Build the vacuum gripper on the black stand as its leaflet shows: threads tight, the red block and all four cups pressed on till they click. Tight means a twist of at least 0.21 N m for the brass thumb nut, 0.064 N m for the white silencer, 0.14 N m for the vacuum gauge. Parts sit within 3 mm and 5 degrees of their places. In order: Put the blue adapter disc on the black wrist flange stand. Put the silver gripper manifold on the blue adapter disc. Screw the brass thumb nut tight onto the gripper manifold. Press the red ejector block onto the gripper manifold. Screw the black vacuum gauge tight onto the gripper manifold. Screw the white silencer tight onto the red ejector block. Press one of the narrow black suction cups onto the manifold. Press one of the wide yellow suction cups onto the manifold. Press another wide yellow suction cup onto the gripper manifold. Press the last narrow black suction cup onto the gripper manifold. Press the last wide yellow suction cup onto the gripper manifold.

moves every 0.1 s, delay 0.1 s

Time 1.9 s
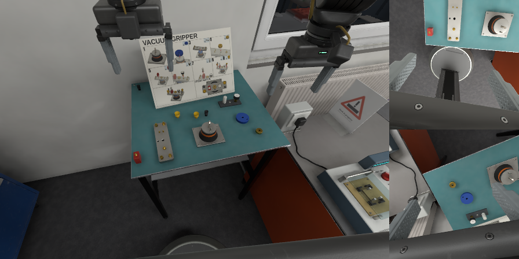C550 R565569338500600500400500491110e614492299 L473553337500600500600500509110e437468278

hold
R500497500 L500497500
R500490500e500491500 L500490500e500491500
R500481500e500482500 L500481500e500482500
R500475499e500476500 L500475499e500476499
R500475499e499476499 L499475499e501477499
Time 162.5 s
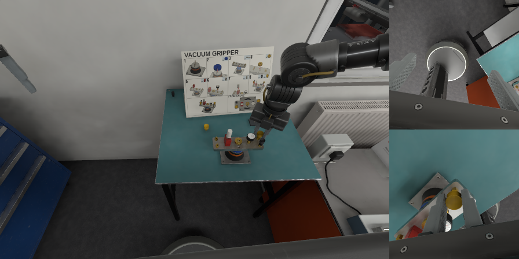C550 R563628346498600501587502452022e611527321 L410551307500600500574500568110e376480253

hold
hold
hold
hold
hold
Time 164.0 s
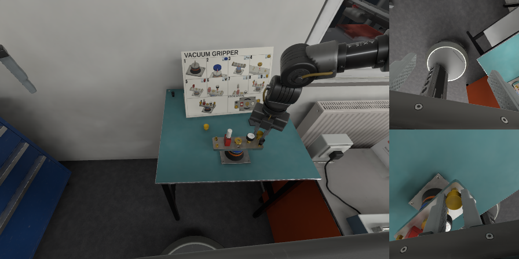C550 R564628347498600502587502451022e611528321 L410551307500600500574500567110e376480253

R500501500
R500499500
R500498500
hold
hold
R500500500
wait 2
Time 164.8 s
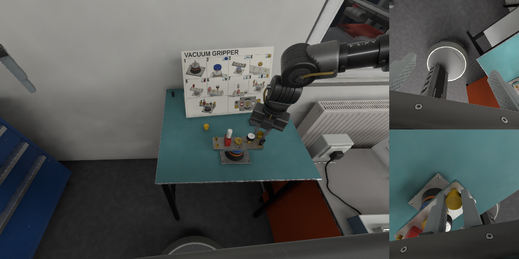C550 R564628346498600501587502451022e612528321 L410551307500600500574500568110e376480253

hold
R500500500500500500518
hold
hold
hold
R500495500
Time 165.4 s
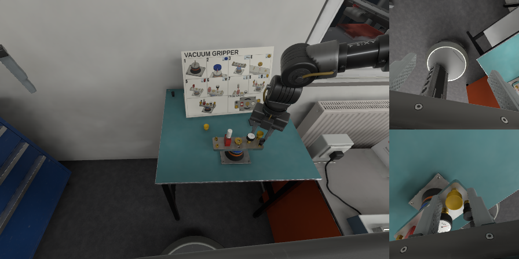C550 R564628346498600501587502452040e612528320 L410551307500600500574500568110e376480252

R499483500
R494472503
R484469509500502500500
R472476516499504500500
R463491522499507500500
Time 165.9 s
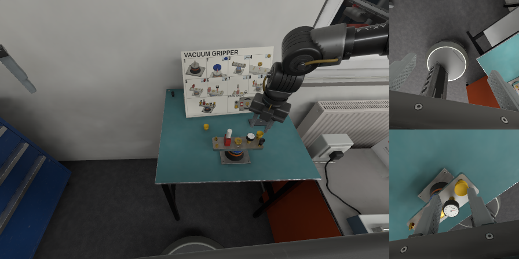C550 R558616350498600501586502449040e607521321 L410551307500600500574500568110e376480253

R457506526499508499500
R456517526500509499500e451511521
R458521525500509499500
R460523524500510500500
R460524524500510500500
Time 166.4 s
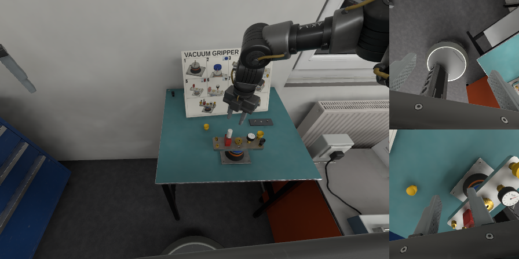C550 R539622361499600500579500438040e588525329 L410551307500600500574500568110e376480252

R460525525501510500500
R461525524501509499500
R463526522501508499500
R469525518501506500500
R479523513501504500500
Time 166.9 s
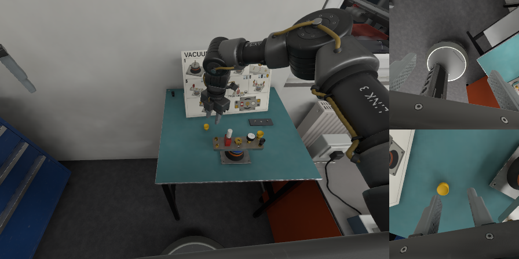C550 R519635372500600500568500426040e563538334 L410551307500600500574500568110e376480252

R490517507
R497510503
hold
hold
hold
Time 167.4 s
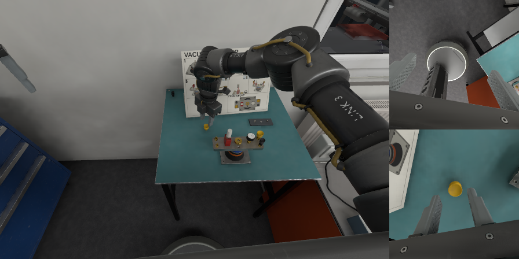C550 R515641375500600500566500425040e553545334 L410551307500600500574500568110e376480252

R500510499
R501521499
R501527498
R501522500
R500512500
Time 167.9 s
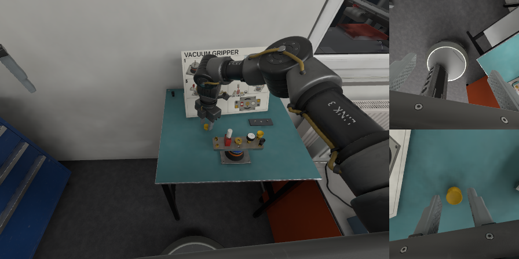C550 R515648375500600500566500425040e553550334 L410551307500600500574500568110e376480252

hold
R500500500
hold
hold
R500500500500500500497
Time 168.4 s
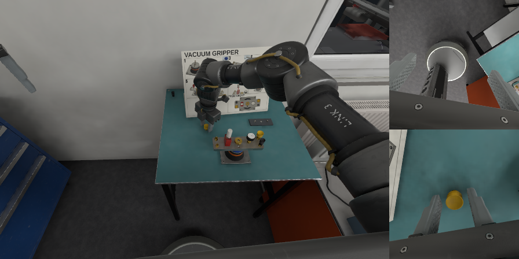C550 R515650375500600500566500425040e552552334 L410551307500600500574500568110e376480252

R500500499500500500496
R500499499500500500497
hold
R501500500500500500497
hold
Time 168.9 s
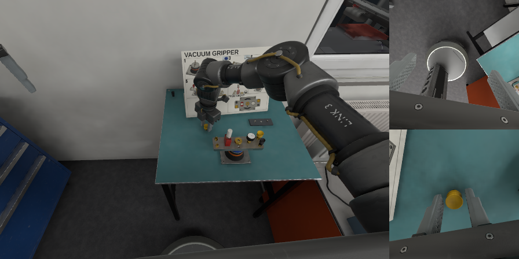C550 R515650375500600500566500425030e552552334 L410551307500600500574500568110e376480253

R500500500500500500497
hold
R500500500500500500497
hold
R500500500500500500497
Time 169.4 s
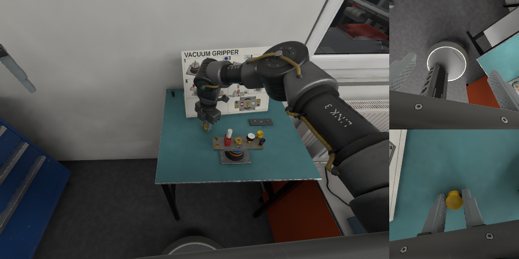C550 R515650375500600500566500425024e552552334 L410551307500600500574500568110e376480253

hold
R500500500500500500497
hold
R500494499
R501483498500500500497
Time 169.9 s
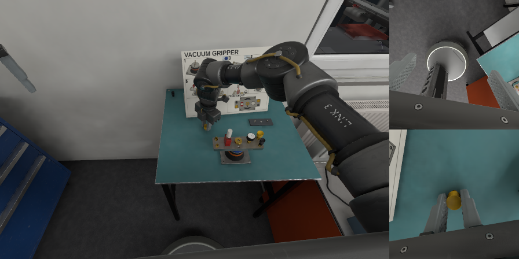C550 R515650375500600500566500425020e553552334 L410551307500600500574500568110e376480252

R502471492e513473502
R504464483
R505461473
R507461467499501500500
R507463463
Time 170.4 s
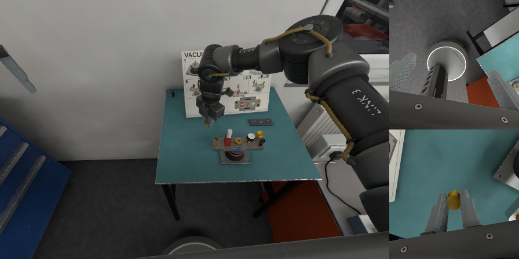C550 R517633365500600501566500425019e563537334 L410552307500600500574500567110e376480253

R508465462499501500500
R508468461
R508470458e522475493
R508479457499501500500e519479493
R508492459e515491496
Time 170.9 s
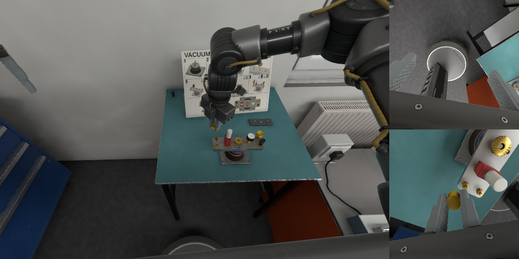C550 R521618345500600501565501424019e576524331 L410551307500600500574500568110e376480253

R506505469
R503514484
R501516495
R500511499
hold
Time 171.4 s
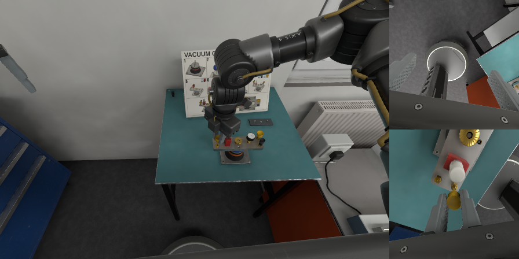C550 R523622337500600500564500423019e578527332 L410551307500600500574500568110e376480252

R500501499
R500500499500500500496
R500500500500500500508
R500500500
hold
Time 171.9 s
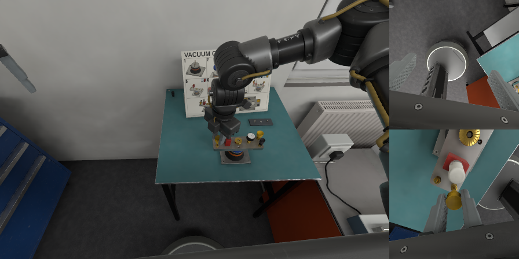C550 R523623337500600500564500423021e578528332 L410551307500600500574500568110e376480252

R500500500500500500508
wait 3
R500501500
R500504500
R501506500
R501506500
